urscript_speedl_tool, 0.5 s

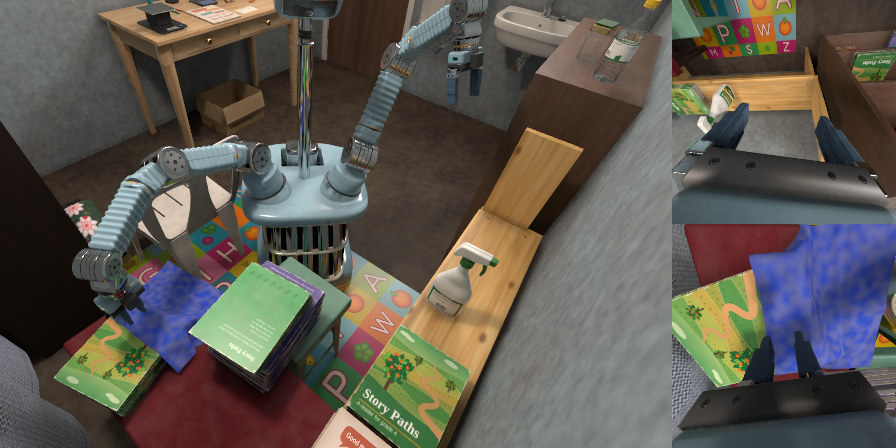R -482 888 453, 0 100 0, 46 0 89, 31. L 411 466 967, 21 94 -27, 79 0 61, 94. Camera 1476, 5 73 68, 100 -7 0

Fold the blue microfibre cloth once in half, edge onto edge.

speedl(in_tool([-0.006, -0.030, 0.089, 0.00, 0.00, 0.08]), a=5) # right
rq_move(172) # right
speedl(in_tool([0.000, 0.000, 0.000, 0.00, 0.00, 0.00]), a=5) # left
rq_move(0) # left
